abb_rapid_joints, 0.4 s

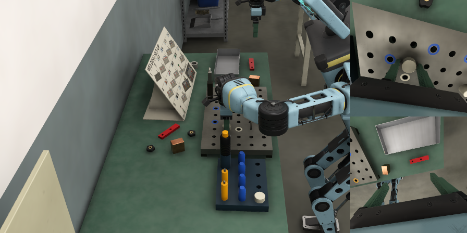R joints 144 78 -93 117 -74 108 -139, 389 -403 236, 0 1 -100, -1 -100 -1, 110. L joints 117 32 -95 96 90 -85 64, 518 137 58, -1 0 -100, -1 -100 0, 45. Torso joints 406. Base. Camera 493 1579 1165, 13 -80 -59, -99 -11 -7
T_ROB_R: MoveAbsJ [143.8,78.2,-93.4,116.6,-73.9,107.8,-138.8], vmax, fine, tool0;
T_ROB_R: g_MoveTo 110.0;
T_ROB_L: MoveAbsJ [116.7,31.7,-95.5,96.4,89.9,-84.6,64.3], vmax, fine, tool0;
T_ROB_L: g_MoveTo 44.5;
Set_torso [406.4];
Set_base [0.0,0.0,0.0];

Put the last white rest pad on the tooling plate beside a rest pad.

T_ROB_R: MoveAbsJ [143.8,78.1,-93.3,116.6,-73.9,107.9,-138.6], vmax, fine, tool0;
T_ROB_L: MoveAbsJ [121.9,36.9,-93.4,100.4,94.6,-89.0,63.0], vmax, fine, tool0;
Set_base [0.0,-0.1,0.0];
